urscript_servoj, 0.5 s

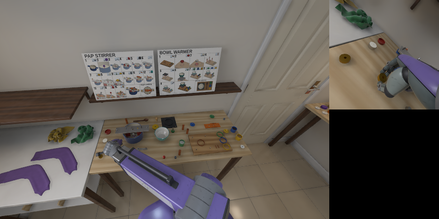R joints -30 72 53 -31 -46 56, 603 251 43, 0 1 -100, 99 -16 0, 21, tips 16 31 121, 23 68 122, 7 67 122, -8 28 65, -17 30 57. Torso joints 708. Base. Camera 30 137 892, 66 -31 -69, -43 -90 0
servoj([-0.5184, 1.2598, 0.053, -0.5434, -0.8055, 0.9768])
rq_move(197)
set_thumb([0.016, 0.031, 0.121])
set_index([0.023, 0.068, 0.122])
set_middle([0.007, 0.067, 0.122])
set_ring([-0.008, 0.028, 0.065])
set_little([-0.017, 0.030, 0.057])
set_torso([0.708])
set_base([0.000, 0.000, 0.0000])

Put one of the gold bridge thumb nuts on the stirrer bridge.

servoj([-0.5181, 1.2837, 0.049, -0.5319, -0.8270, 0.9589])
rq_move(238)
set_thumb([0.016, 0.037, 0.119])
set_index([0.023, 0.064, 0.122])
set_middle([0.007, 0.065, 0.121])
set_ring([-0.008, 0.028, 0.064])
set_little([-0.016, 0.030, 0.058])
set_base([0.000, 0.000, -0.0005])
